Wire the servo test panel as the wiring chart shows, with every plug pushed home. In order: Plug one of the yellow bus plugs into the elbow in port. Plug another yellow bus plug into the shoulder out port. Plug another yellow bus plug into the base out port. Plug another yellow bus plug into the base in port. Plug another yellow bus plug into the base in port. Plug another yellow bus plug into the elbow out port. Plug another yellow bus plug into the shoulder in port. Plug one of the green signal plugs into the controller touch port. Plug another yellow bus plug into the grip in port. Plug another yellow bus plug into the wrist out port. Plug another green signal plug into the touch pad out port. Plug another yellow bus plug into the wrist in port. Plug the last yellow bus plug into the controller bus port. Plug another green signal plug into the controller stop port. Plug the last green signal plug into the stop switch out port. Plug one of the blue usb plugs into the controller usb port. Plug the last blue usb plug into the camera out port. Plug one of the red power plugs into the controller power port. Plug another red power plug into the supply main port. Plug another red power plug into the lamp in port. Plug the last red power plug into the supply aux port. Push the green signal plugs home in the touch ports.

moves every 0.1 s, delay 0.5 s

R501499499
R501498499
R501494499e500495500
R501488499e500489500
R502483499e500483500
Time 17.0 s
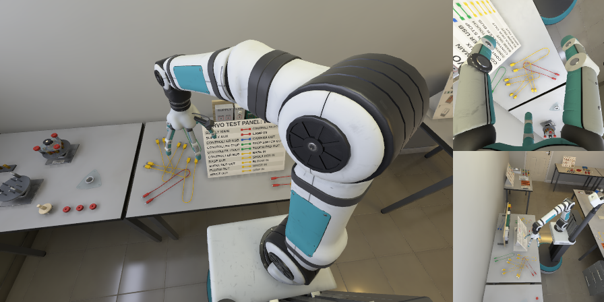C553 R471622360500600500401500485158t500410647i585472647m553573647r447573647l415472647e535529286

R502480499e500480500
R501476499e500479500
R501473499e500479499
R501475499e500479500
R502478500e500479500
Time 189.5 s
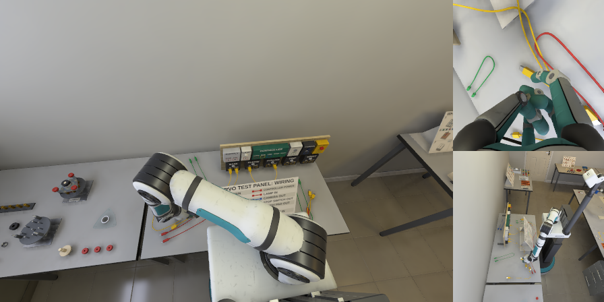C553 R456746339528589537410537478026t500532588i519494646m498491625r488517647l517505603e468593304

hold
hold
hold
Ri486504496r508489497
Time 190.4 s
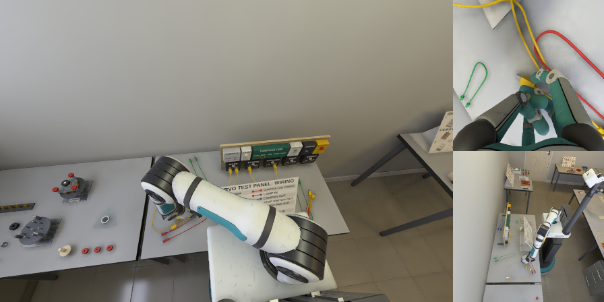C553 R458755342528589536409537481025t500532588i519494646m498491625r488516647l517505603e468602307

Ri484510488
hold
hold
R501489500500498500500
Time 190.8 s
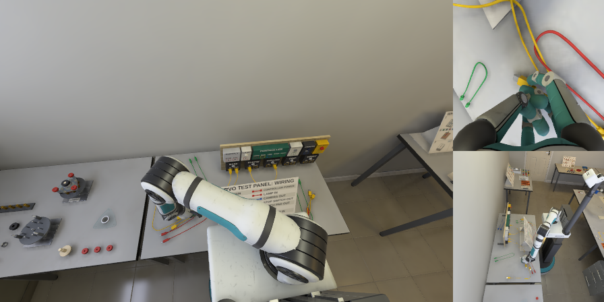C553 R458755342528589536409537481022t500532588i511493645m498491625r489509645l517505604e468602307

R501478500500494500500
R501467500500487501500
R500460499499481501500
R498454500499477502500
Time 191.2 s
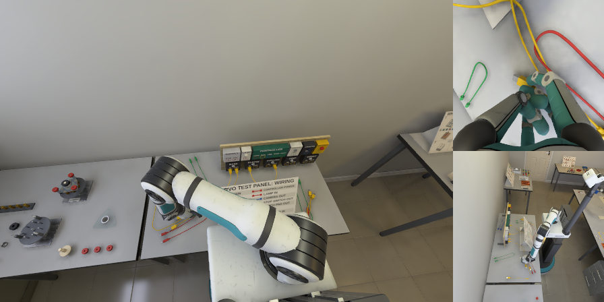C553 R458755342528589536409537481022t500532588i511493644m498491625r489509645l517505603e468602307

R497451502499475502500
R497449504499477503500
R497448507500479504500
R498448511502482504500
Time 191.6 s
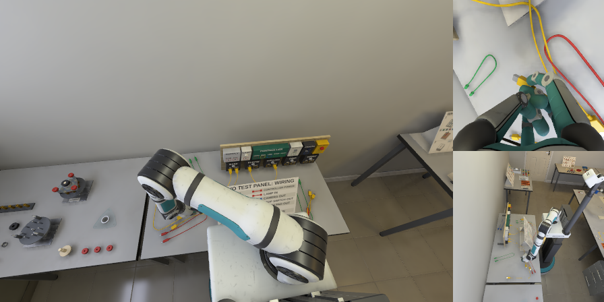C553 R458745342522589539413536468022t500532587i511493644m498491625r489509645l517505604e470593307

R499449515503484504500
R500450520504487505500
R503451525505489505500
R508454530505491505500
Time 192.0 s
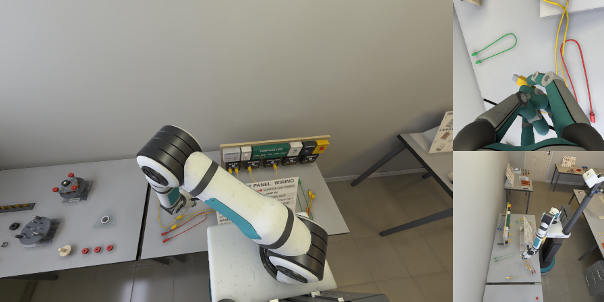C553 R455723344504590542428532438022t500532588i511493644m498491625r489509645l518505603e478572305

R514458533506494504500
R524468534505497502500
R535479534504498500500
R544493530502500498500
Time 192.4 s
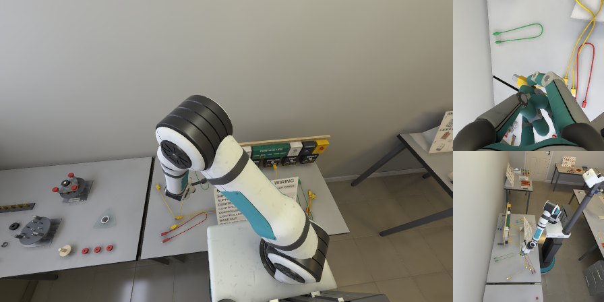C553 R454701352487588546442531425021t500532587i511493644m498491625r489509645l517505604e493553303

R549504524500501496500
R551513519499502495500
R552518516498502495500
R551521514497502495500
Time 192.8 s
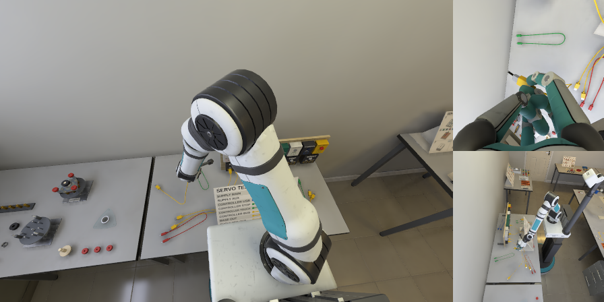C553 R461685367479584551447534422022t500532588i511493644m498491625r489509645l518505604e509543304

R551522512496502496500
R550523511496503496500
R550525510497503496500
R550526508497502497500
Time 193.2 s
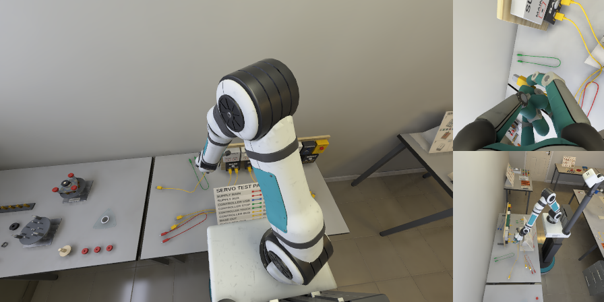C553 R482688377485585550448536423021t500532587i511493644m498491625r489509645l517505604e517542310

R550526507496502497500
R550527506496502497500
R549528505497502498500
R549527505
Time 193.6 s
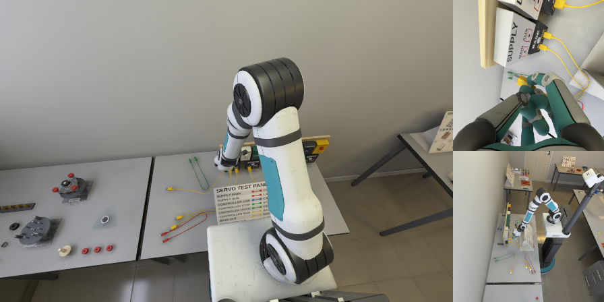C553 R504699383492589545448535422022t500532588i511493644m498491625r489509645l518505604e523546321

R549526507499502500500
R547528510501501501500
R542532513502499501500
R531535510503497502500
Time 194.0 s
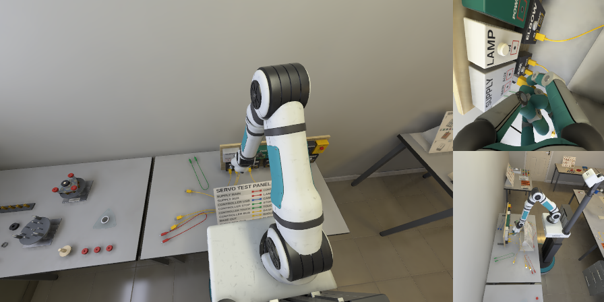C553 R526711386496592540447532421022t500532588i511493644m498491625r489509645l517505603e532554333

R520536506503497503500
R510531502502498503500
R503522500501499502500
R500511499
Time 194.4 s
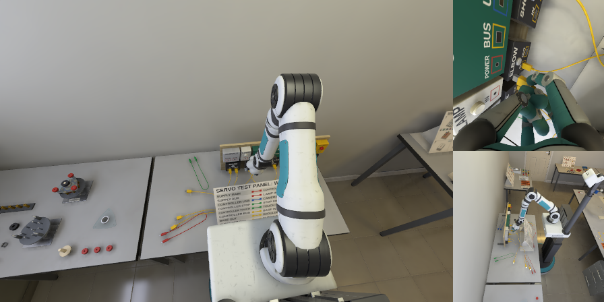C553 R546724390496592540446531422022t500532588i511493644m498491625r489509645l517505604e546565343

hold
hold
hold
hold
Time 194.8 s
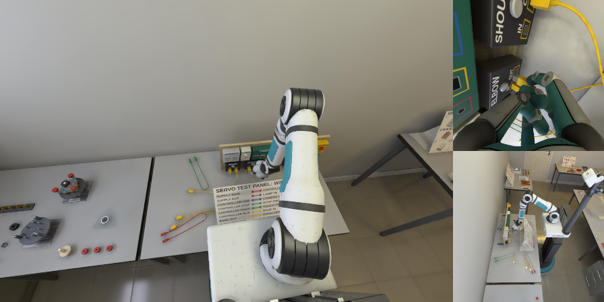C553 R553739393490590542448531421022t500532588i511493644m498491625r489509645l518505603e557580351

hold
hold
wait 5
R500503501
R499506502
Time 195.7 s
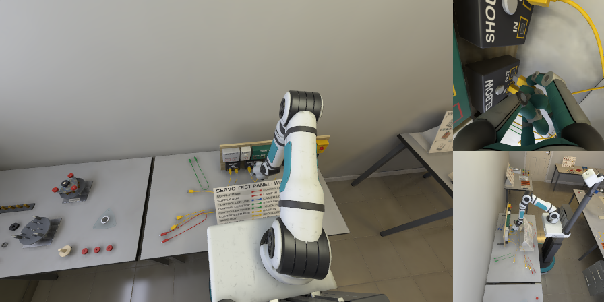C553 R553740393490590542448531421022t500532588i511493644m498491625r489509645l517505603e558583352

R499506502
R500503503
R501501502
R500500501
R500499501
R500499502
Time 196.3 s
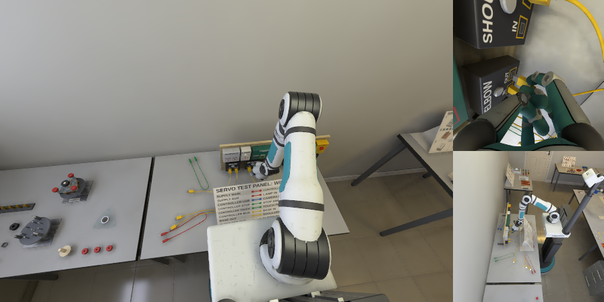C553 R553742393490590542448531421022t500532588i511493644m498491625r489509645l518505604e557584353

R500499502
R500499502
R500499502
R500499503
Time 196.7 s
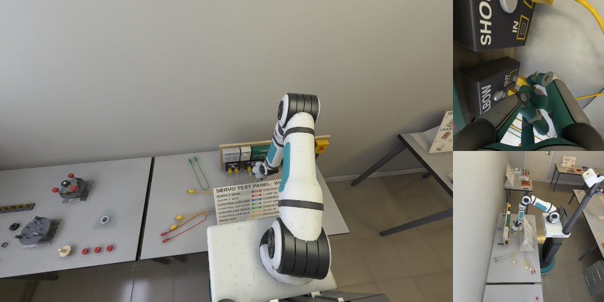C553 R552743395490590542448531421022t500532588i511493644m498491625r489509645l518505603e557586353

R500499503
R500498503
hold
hold
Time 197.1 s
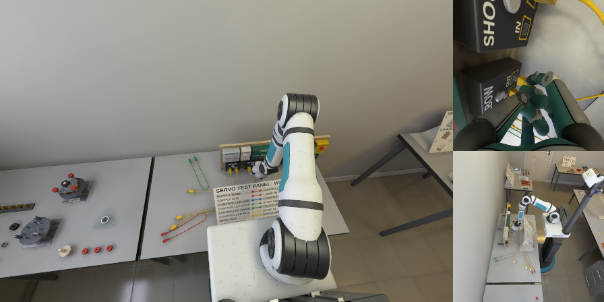C553 R552743396490590542448531421022t500532587i511493644m498491625r489509645l518505604e557586354

hold
hold
hold
R500500502
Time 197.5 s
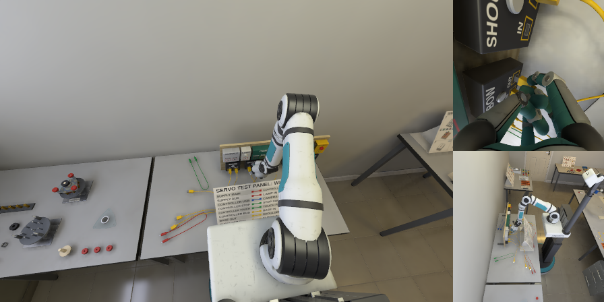C553 R552743397490590542448531421022t500532588i512494644m498491625r490510645l518505603e557586354

R500501503
R500501504
R500500504
R500498504
hold
R500497505
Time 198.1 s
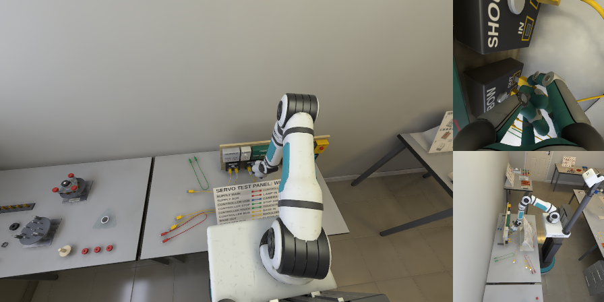C553 R552743397490590542448531421022t500532588i512494645m498491625r491510645l518505603e557586354

R500498506
R500498507
R500498507
R500498508
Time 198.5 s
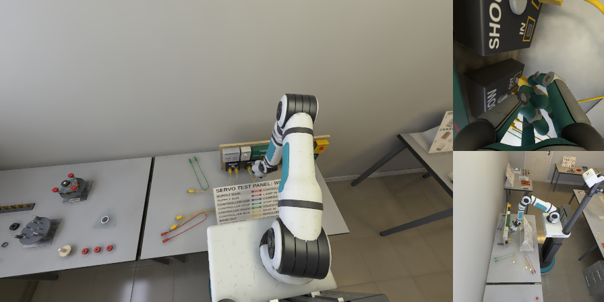C553 R552743398490590542448531421022t500532588i512494645m498491625r491511645l518505603e556586354

R499498508
R499498508
R500499509
hold
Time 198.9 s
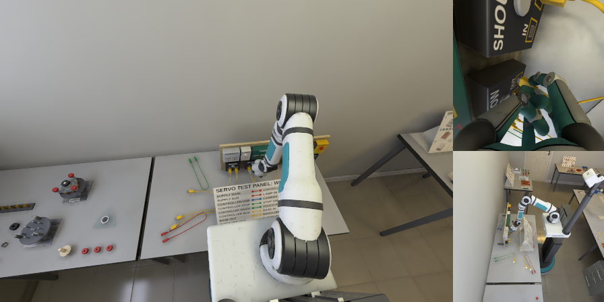C553 R552743399490591541448531421022t500532587i513496645m498491625r492512646l518505604e556586354

hold
hold
hold
hold
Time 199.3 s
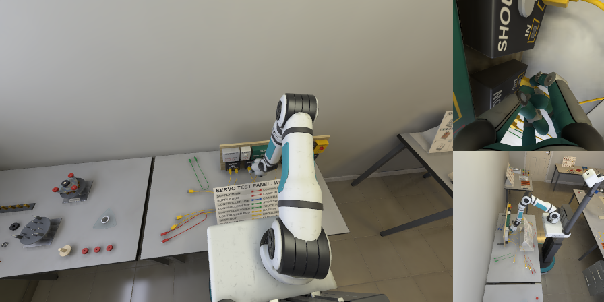C553 R552743400490591541448531421023t500532588i514497645m498491625r493514646l518505603e556586354

R499498508
hold
R500499508
R501499507
R500499508
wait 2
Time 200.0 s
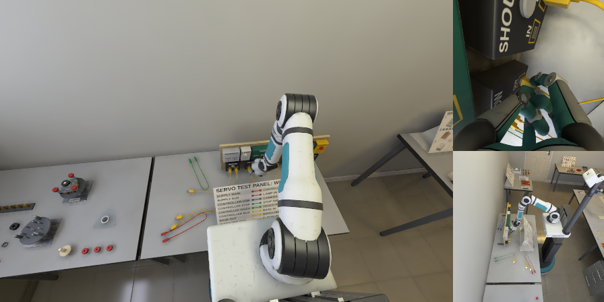C553 R552743400490591541448531420023t500532588i514497645m498491625r493514646l518505603e556586354

Rl503502487
hold
hold
hold
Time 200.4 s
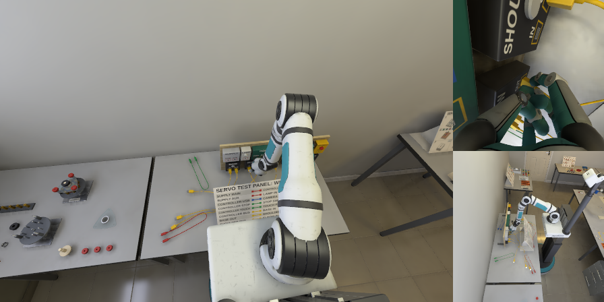C553 R552742401490591541448530420023t500532587i514498645m498491625r493514646l518505604e556586355

R500499503
R501500498
R501500496
R501500495
R501499496
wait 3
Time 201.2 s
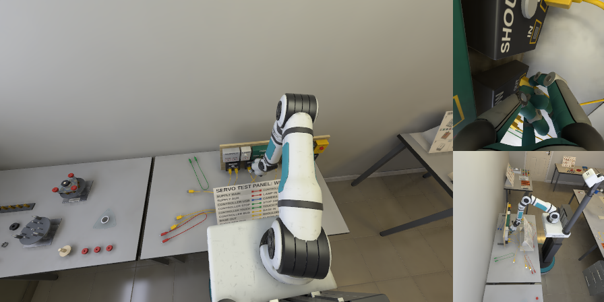C553 R552743399490590542448531421022t500532587i513495645m498491625r491512646l518505603e556586354

R500499498
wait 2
Ri500502497r501500498
Ri510497500r494508500
Rr494509500
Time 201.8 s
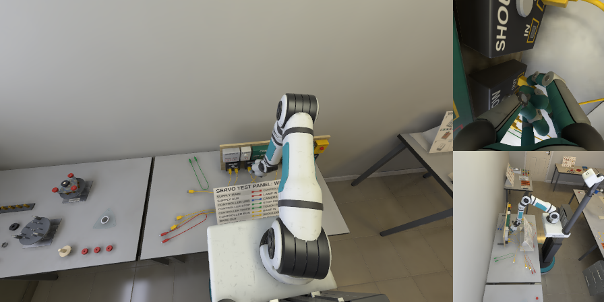C553 R552743398490590542448531421022t500532588i511493644m498491625r489510645l518505603e556586354

Ri510497499r495509499
Ri507498500r497506501
Ri502500500r498503502
Ri499500501r500499503
Rr503493502
Rr504490500
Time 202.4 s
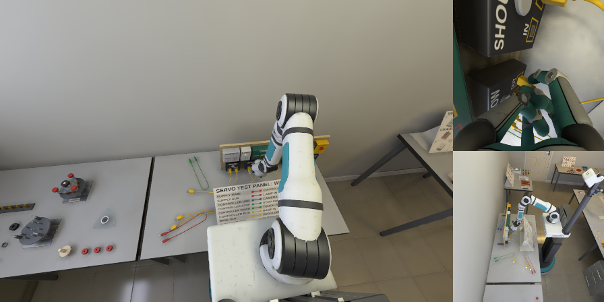C553 R552743398490590542448531421025t500532587i517491644m498491625r486514645l518505603e556586354

Rr503489499
Ri499502501r501498499
Rr500505500
R501497499i499502501r499511500
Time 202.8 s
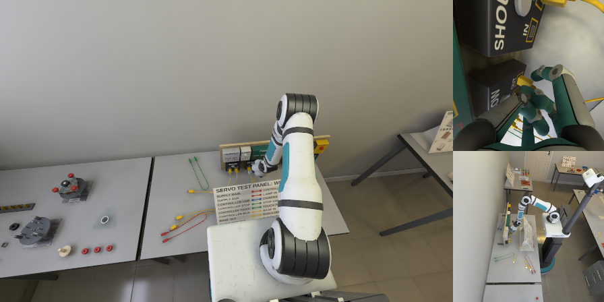C553 R552743398490590542448531421028t500532588i522490644m498491625r485518645l518505603e556586354

R501490497r499509500
R500481494i499501501r499503500
R493472487498500499500i499502501
R483468481495499499500r501498501
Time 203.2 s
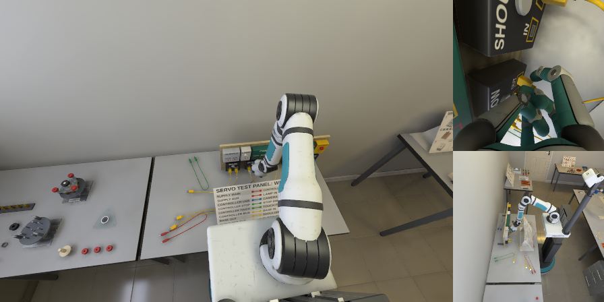C553 R552743398490590542448531421022t500532587i521490644m498491625r488509646l518505603e556586354

R469475475492498498500
R459485472490496497500
R454494471489493497500
R454499471488491496500i500500501
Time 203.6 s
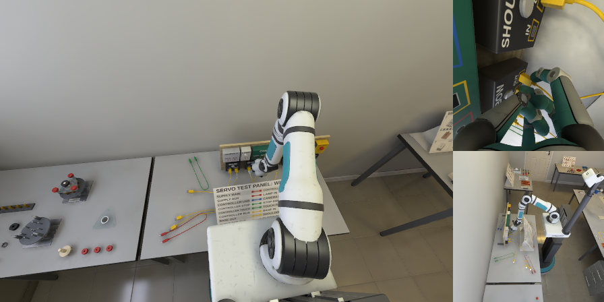C553 R552739397490590542448531421027t500532587i520492645m498491625r487519646l518505603e556582352

R454501471488490495500
R454503472489489495500
R455505473490487494500
R456506474492486494500
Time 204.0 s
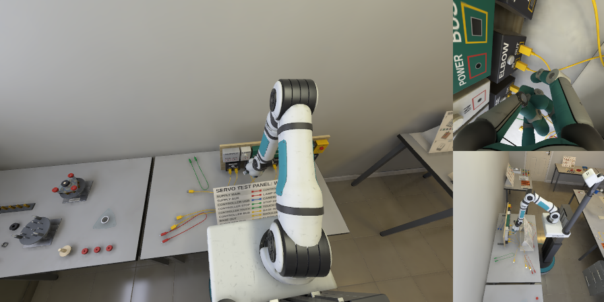C553 R540729387492594532451525416026t500532587i519494646m498491625r488517647l518505603e545569347

R456508476494484494500
R455509480495483495500
R454508483497482496500
R453505485499481498500
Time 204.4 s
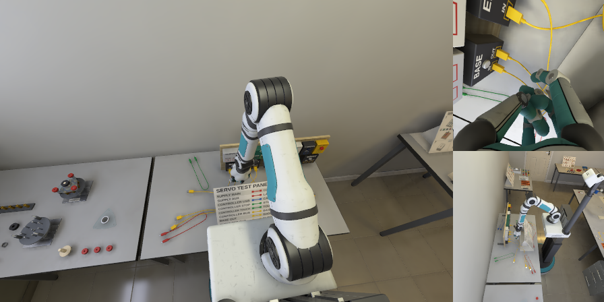C553 R520729375496599515466512407026t500532587i519493647m498491625r488517647l518505603e528568343

R454502482501481500500
R458499476502480501500
R465497468502478502500
R472497463501476504500
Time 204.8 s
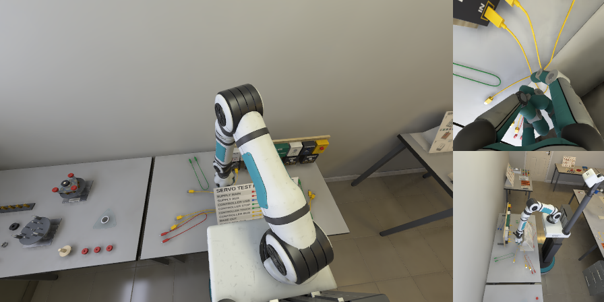C553 R500732365503600505489505401026t500532588i519493647m498491625r488517647l518505603e511571338

R478497466501477506500
R481497472501479508500
R480498475501478510500
R478501476501477513500
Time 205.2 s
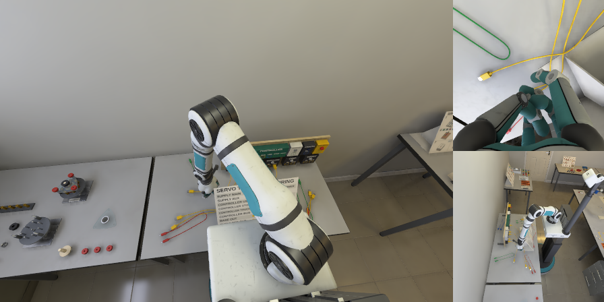C553 R480734357504600506519505402026t500532587i519493647m498491625r488517647l518505603e497573330

R476505478501476516500
R475508480500476517500
R478511484498478517500
R483515489497480515500
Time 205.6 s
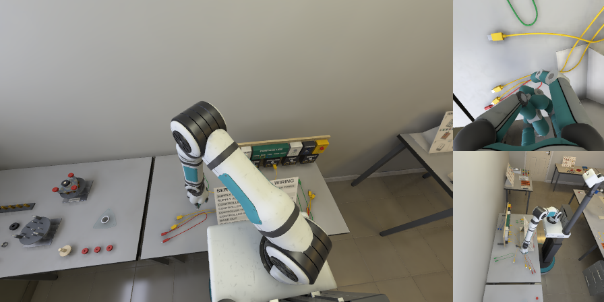C553 R468732343494599508551510414026t500532588i519493647m498491625r488517647l518505603e490571322

R488518493498484513500
R493518497498489509500
R497513499499494505500
R500505499500498503500
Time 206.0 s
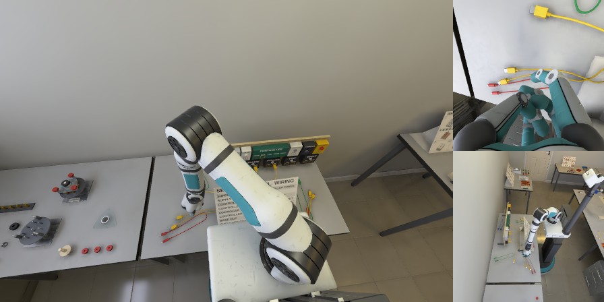C553 R456734334471596504574525438026t500532587i519493647m498491625r488517647l518505603e488574321

R501501499
hold
R501499500
hold
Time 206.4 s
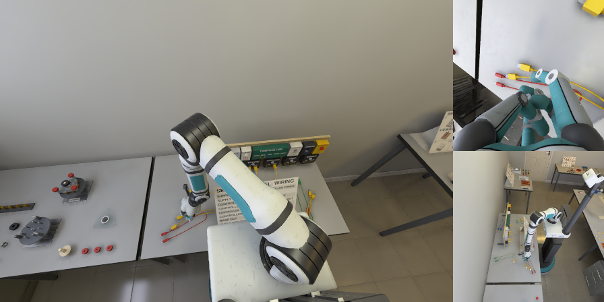C553 R449742330455589492582537456026t500532588i519493647m498491625r488517647l518505603e487584327

hold
R495504499500496500500
R488511499500492500500
R484518499500490500500
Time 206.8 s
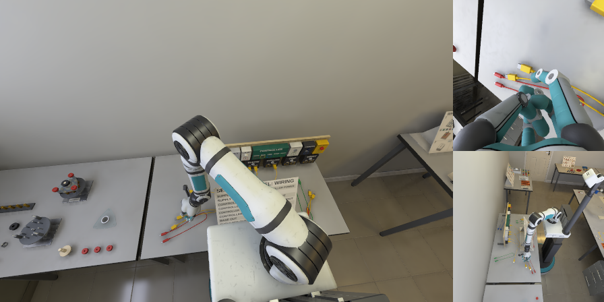C553 R449743330453588491582539457026t500532587i519493647m498491625r488517647l518505603e487587329

R484523498500491500500
R490521498499495500500
R497516499499498500500
R501508500
hold
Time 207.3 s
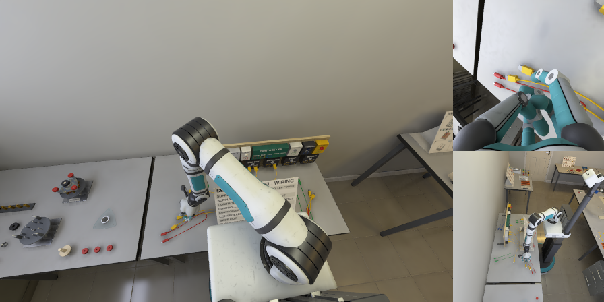C553 R446746330454588488584539462026t500532588i519493647m498491625r488517647l518505603e485590329

R501499499
hold
hold
R501499499500501500500
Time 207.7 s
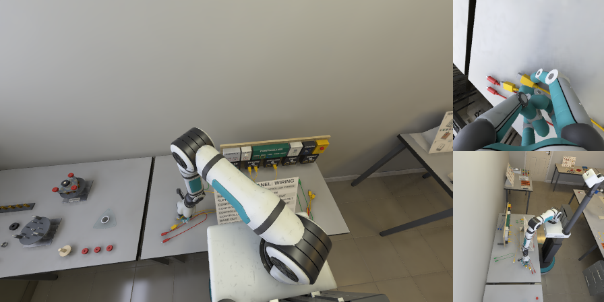C553 R441755330455588483587538469026t500532587i519493647m498491625r488517647l518505603e483599329

R501498499i501501499
hold
hold
hold
Ri500499501
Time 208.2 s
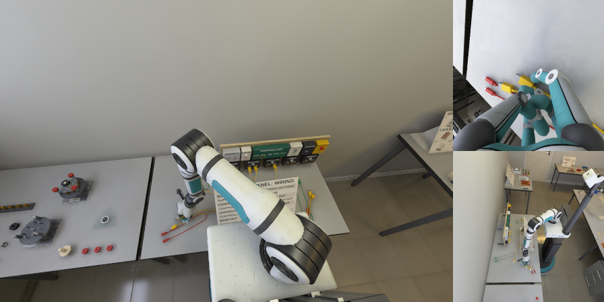C553 R441756330455588483587538469026t500532588i519493647m498491625r488517647l518505603e483600329

R501499499501501500500
hold
Ri499500500
hold
hold
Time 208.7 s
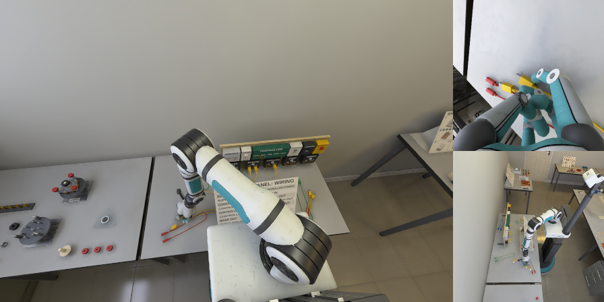C553 R441755330455588483587538469026t500532587i520494646m498491625r488517647l518505603e483600329

hold
Ri487504497r508489497
Ri483506492r511485492
Ri483506491r511485491
Ri481508487r513484487
hold
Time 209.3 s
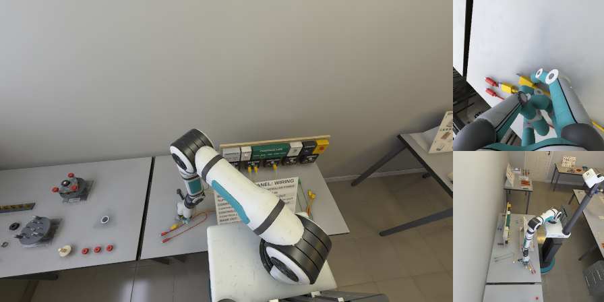C553 R441755330455588484587538468026t500532587i519494647m498491625r488517647l518505603e482599329

hold
Rr515487488
Ri484510489
hold
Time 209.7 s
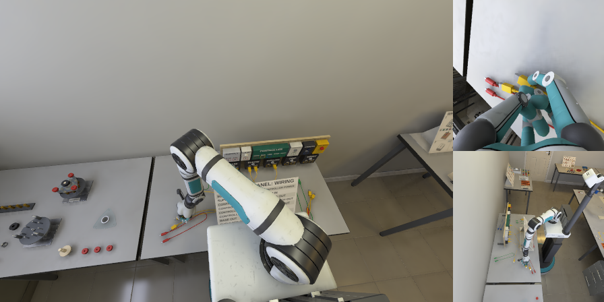C553 R441755330455588484587538468022t500532587i512493645m498491625r490510646l518505603e482599329

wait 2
R501489499
R502477500500501500500
R505465503501504499500
R509457506501507498500
R515454513501509497500
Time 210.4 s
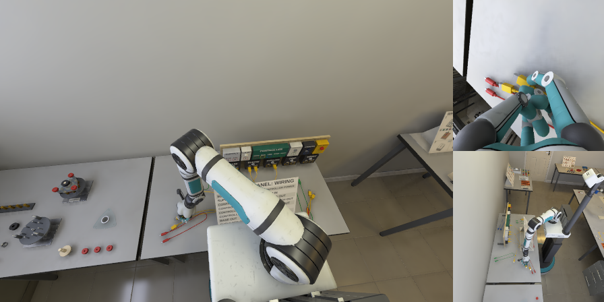C553 R441755330455588484587538468021t500532587i512493645m498491625r490509645l518505603e482599329

R522456519502512497500
R526459524502514497500e522459500
R528462528502514497500
R528463531503515498500
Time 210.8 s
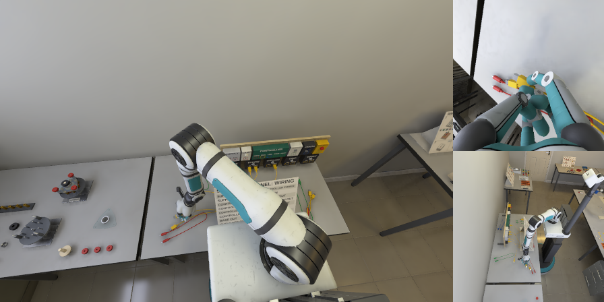C553 R442747330455588486586538466022t500532587i512493645m498491625r490509645l518505603e484591327

R527465532503515499500
R528465533503515501500
R531467533503516501500
R537471529502517501500
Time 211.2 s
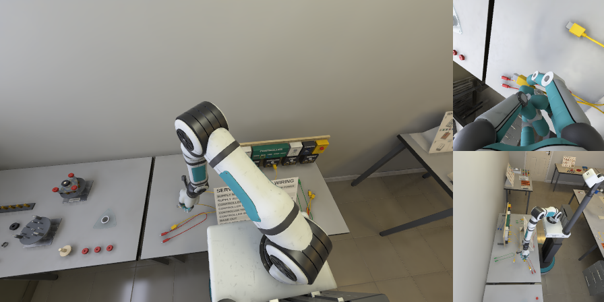C553 R451729339457590496580536452021t500532587i512493645m498491625r490509645l518505603e493572326

R542476526501518501500
R545479524501518501500
R547481523501518501500
R548483521501518501500
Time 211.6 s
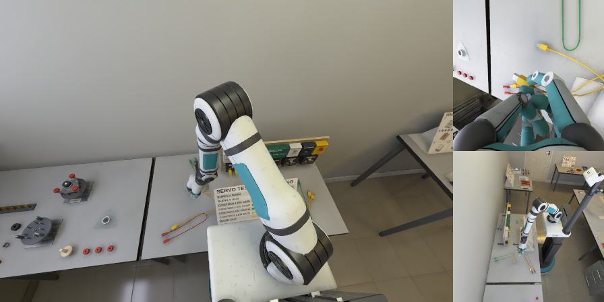C553 R462714354459591509568537437021t500532587i512493645m498491625r490509645l518505603e506559326

R549486519501518501500
R551490518500518501500
R553494517500518501500
R553498516500518500500
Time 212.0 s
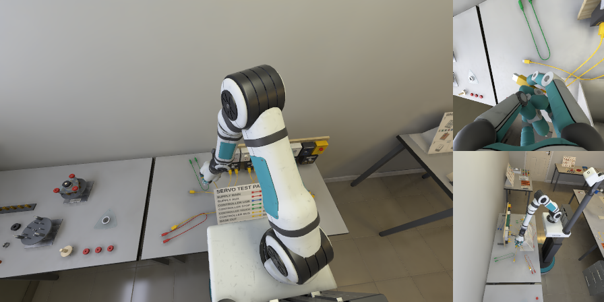C553 R480703366461590522548540422021t500532588i512493645m498491625r490509645l518505603e519550324

R553503514499518500500
R553508512498518500500
R553512511498518500500
R551517509498517499500
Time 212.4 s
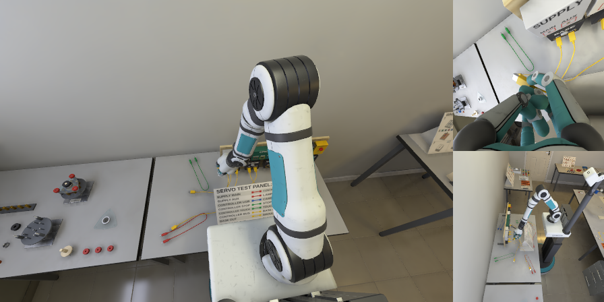C553 R501698376467589532524541412021t500532587i512493645m498491625r490509645l518505603e532546324

R550522508497515499500
R549526510497514500500
R547528513499514500500
R545530511500514500500
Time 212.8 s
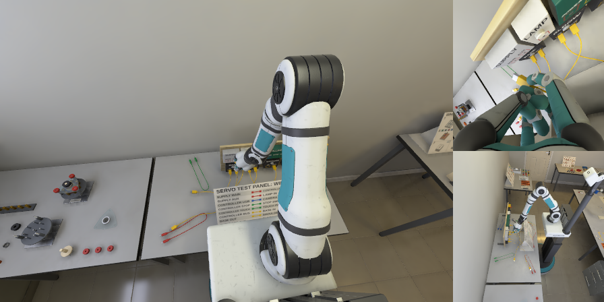C553 R524699382475589538499539408021t500532588i512493645m498491625r490509645l518505603e543547327

R543532509500513500500
R541535511501511501500
R536537512502510501500
R527538509503509501500
